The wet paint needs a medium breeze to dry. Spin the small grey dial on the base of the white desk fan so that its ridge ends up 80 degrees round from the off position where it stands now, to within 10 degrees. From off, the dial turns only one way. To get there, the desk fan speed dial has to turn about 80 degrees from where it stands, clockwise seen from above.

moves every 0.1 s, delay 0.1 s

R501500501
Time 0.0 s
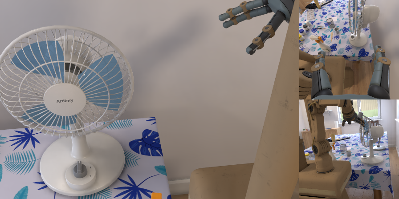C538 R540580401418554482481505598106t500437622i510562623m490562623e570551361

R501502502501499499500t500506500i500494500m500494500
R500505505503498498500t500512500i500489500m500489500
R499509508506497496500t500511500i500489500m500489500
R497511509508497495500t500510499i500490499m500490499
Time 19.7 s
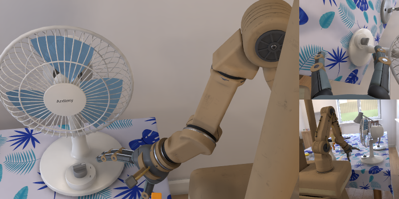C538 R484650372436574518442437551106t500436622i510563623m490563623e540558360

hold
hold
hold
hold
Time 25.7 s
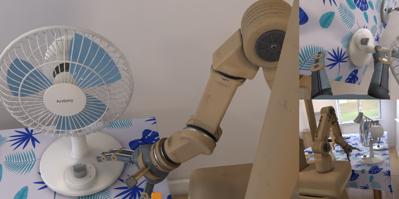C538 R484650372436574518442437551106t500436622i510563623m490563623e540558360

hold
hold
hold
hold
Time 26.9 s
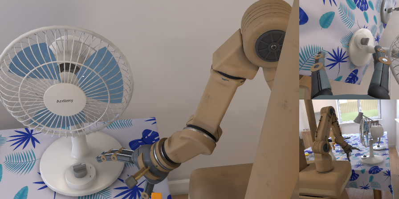C538 R484650372436574518442437551106t500436622i510563623m490563623e540558360

hold
hold
hold
hold
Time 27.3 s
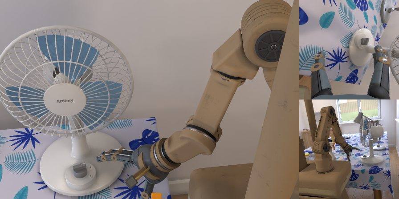C538 R484650372436574518442437551106t500436622i510563623m490563623e540558360

hold
hold
hold
hold
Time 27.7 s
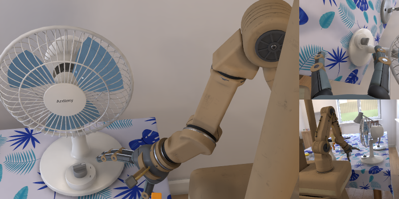C538 R484650372436574518442437551106t500436622i510563623m490563623e540558360

hold
hold
hold
hold
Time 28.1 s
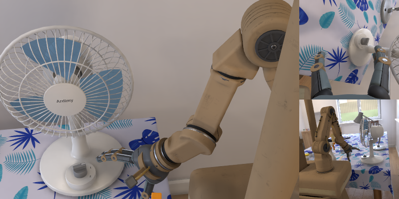C538 R484650372436574518442437551106t500436622i510563623m490563623e540558360

hold
hold
hold
hold
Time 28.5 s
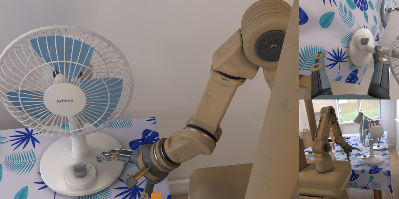C538 R484650372436574518442437551106t500436622i510563623m490563623e540558360

done
